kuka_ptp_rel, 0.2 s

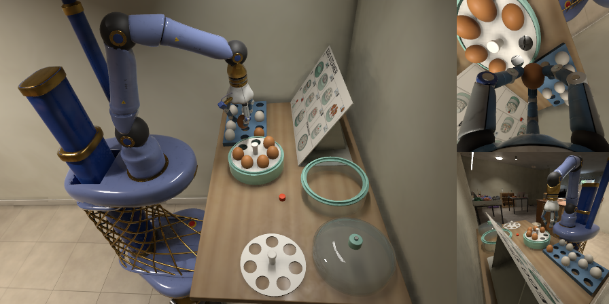R joints -5 9 15 111 0 61 -99, 423 129 166, -2 3 -100, -47 88 4, 36, tips 0 -26 146, 23 13 147, -23 13 147. Torso joints 455. Base. Camera 582 -702 780, -20 71 -67, 98 15 -13

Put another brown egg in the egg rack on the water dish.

PTP_REL {A1 2.39, A2 -0.99, A3 -1.15, A4 2.07, A5 0.29, A6 -0.95, A7 -6.22}
GRIP(21.7)
